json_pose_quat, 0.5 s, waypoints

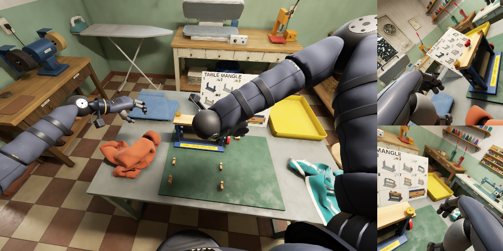R 445 -224 277, 25 -15 -96, 26 -94 22, 60, tips 15 10 124, 24 84 125, 6 84 125, -10 40 66, -22 39 59. L 635 124 227, 18 -32 -93, -42 83 -37, 49, tips 15 -15 125, 24 -79 126, 6 -79 125, -10 -40 66, -21 -39 59. Base. Camera 127 -14 710, 64 -12 -76, -18 -98 0
{"right": {"position": [0.445, -0.224, 0.277], "rotation": [0.095, 0.978, 0.146, 0.115], "gripper": 0.060, "thumb": [0.015, 0.010, 0.124], "index": [0.024, 0.084, 0.125], "middle": [0.006, 0.084, 0.125], "ring": [-0.010, 0.040, 0.066], "little": [-0.022, 0.039, 0.059]}, "left": {"position": [0.635, 0.124, 0.227], "rotation": [0.051, -0.232, 0.954, -0.182], "gripper": 0.049, "thumb": [0.015, -0.015, 0.125], "index": [0.024, -0.079, 0.126], "middle": [0.006, -0.079, 0.125], "ring": [-0.010, -0.040, 0.066], "little": [-0.021, -0.039, 0.059]}, "base": [0.000, 0.000, 0.000]}

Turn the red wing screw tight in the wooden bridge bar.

{"right": {"position": [0.433, -0.230, 0.278], "rotation": [0.106, 0.977, 0.138, 0.120], "thumb": [0.015, 0.009, 0.124], "middle": [0.006, 0.085, 0.125], "little": [-0.021, 0.039, 0.059]}, "left": {"gripper": 0.050, "middle": [0.006, -0.080, 0.125], "ring": [-0.010, -0.040, 0.065], "little": [-0.022, -0.039, 0.059]}}
